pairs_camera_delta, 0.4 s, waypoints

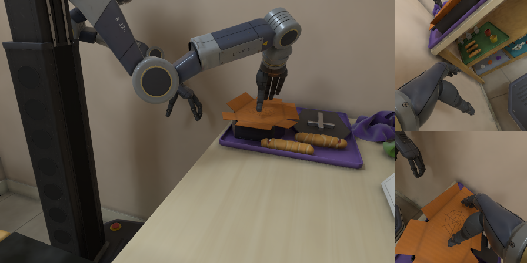R 183 -87 802, -8 90 42, 27 -39 88, 96, tips 15 -12 123, 21 106 124, 4 106 125, -13 107 122, -28 104 103. L -56 -60 1047, -2 93 38, -96 -12 24, 96, tips 15 12 123, 21 -106 124, 4 -106 125, -13 -107 122, -28 -104 102. Base. Camera 1102, 2 -93 -38

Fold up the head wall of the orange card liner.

R: position x=-15 y=-1 z=+2 rotation rx=+0.1 ry=-0.1 rz=+0.1 thumb thumb_x=+0 thumb_y=+0 thumb_z=+0 middle middle_x=+0 middle_y=+0 middle_z=+1 little little_x=+1 little_y=+1 little_z=-1 | L: position x=+0 y=+0 z=+0 rotation rx=+0.1 ry=+0.0 rz=-0.1 | base forward=+14 left=-1 turn_left=+0.0
